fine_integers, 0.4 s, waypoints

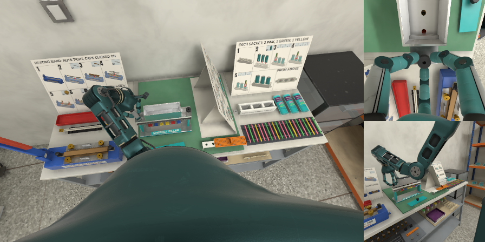R 501 156 164, -2 -16 -99, -87 49 -7, 23, tips 0 -20 152, 18 10 152, -17 10 152. Base. Head -7 62. Camera 94 -7 824, 47 -6 -88, -12 -99 0
50095,15565,16362,15217,-26297,2015,2347,0,-1981,15181,1752,1012,15194,-1738,1003,15157,0,0,0,-1214,10818

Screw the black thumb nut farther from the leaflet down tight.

50146,15460,16373,18001,-24643,2176,265,0,636,13705,-1425,-862,12873,1406,-822,12906,1,1,1,-1212,10818
